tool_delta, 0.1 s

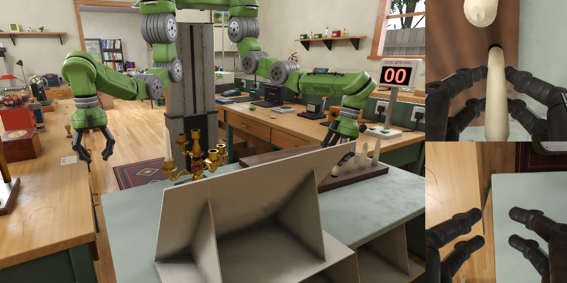R -356 291 722, 0 100 0, 89 0 45, 29, tips 18 -23 147, 18 22 147, -18 22 147, -18 -22 147. L 401 360 809, -23 97 -8, 29 -1 -96, 13, tips 19 14 146, 18 -15 146, -18 -6 142, -18 6 142. Base. Camera 1321, -1 33 94, 100 2 0

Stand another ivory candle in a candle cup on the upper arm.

R500500500500500500501t500500499i500500500m500500500r500500500 L497500488500500500487t500491496i500514495m500504498r500496498 B500500500
